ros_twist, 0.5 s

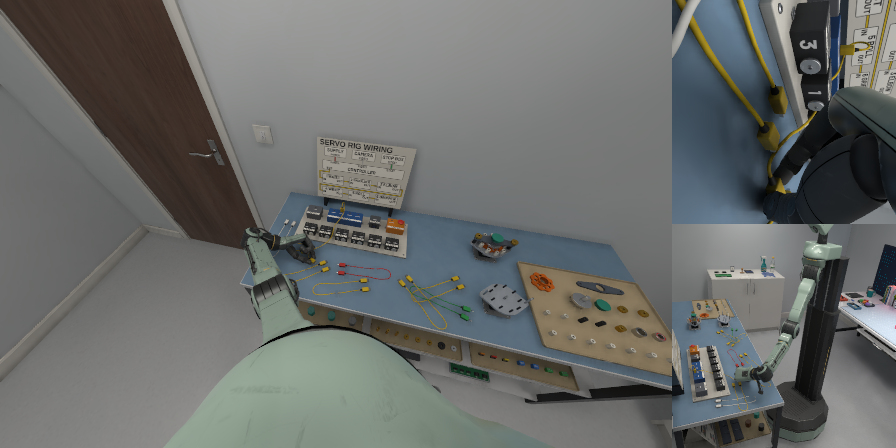R 629 31 16, -48 -57 -67, 74 -67 3, 1, tips 19 42 148, 21 71 150, 8 52 81, -14 49 72. Base. Head -8 50. Camera 106 -10 854, 64 -9 -76, -13 -99 0

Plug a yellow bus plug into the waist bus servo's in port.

twist: {linear: {x: 0.024, y: -0.011, z: 0.070}, angular: {x: 0.09, y: -0.40, z: -0.24}}
gripper: {position: 0.000}
thumb: {thumb_x: 0.000, thumb_y: -0.011, thumb_z: 0.004}
index: {index_x: -0.002, index_y: 0.012, index_z: 0.006}
middle: {middle_x: 0.000, middle_y: 0.003, middle_z: -0.010}
ring: {ring_x: 0.000, ring_y: 0.002, ring_z: -0.008}
cmd_vel: {linear: {x: 0.000, y: 0.000}, angular: {z: 0.000}}
head: {pan: 0.00, tilt: 0.00}
